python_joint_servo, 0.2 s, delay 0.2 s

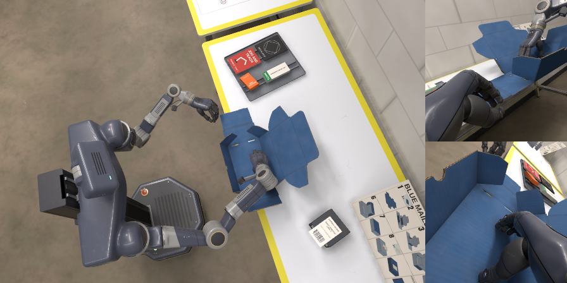R joints 6 74 -61 39 90 -75 -64, 613 8 816, 1 1 -100, 5 100 1, 88, tips 15 -4 124, 21 98 125, 4 99 125, -13 99 122, -28 99 105. L joints 77 25 -43 91 86 -80 -42, 476 294 829, 27 -59 -76, -81 29 -51, 5, tips 15 -37 124, 21 -57 125, 4 -57 125, -12 -57 122, -37 -58 109. Torso joints 466. Base. Camera 468 -374 2353, -1 34 -94, 96 -25 -10
right.servo_j([0.109, 1.284, -1.072, 0.673, 1.578, -1.313, -1.114])
right.gripper.move(0.088)
right.move_thumb(0.015, -0.004, 0.124)
right.move_index(0.021, 0.098, 0.125)
right.move_middle(0.004, 0.099, 0.125)
right.move_ring(-0.013, 0.099, 0.122)
right.move_little(-0.028, 0.099, 0.105)
left.servo_j([1.341, 0.436, -0.754, 1.583, 1.493, -1.400, -0.734])
left.gripper.move(0.005)
left.move_thumb(0.015, -0.037, 0.124)
left.move_index(0.021, -0.057, 0.125)
left.move_middle(0.004, -0.057, 0.125)
left.move_ring(-0.012, -0.057, 0.122)
left.move_little(-0.037, -0.058, 0.109)
torso.move(0.466)
base.move(0.000, 0.000, 0.000)

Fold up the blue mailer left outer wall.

right.servo_j([0.089, 1.286, -1.086, 0.645, 1.565, -1.316, -1.110])
right.gripper.move(0.092)
right.move_thumb(0.016, -0.007, 0.124)
right.move_middle(0.004, 0.101, 0.127)
left.servo_j([1.433, 0.330, -0.693, 1.444, 1.656, -1.585, -1.403])
left.move_ring(-0.012, -0.057, 0.121)
left.move_little(-0.039, -0.056, 0.108)
base.move(0.000, 0.000, 0.001)
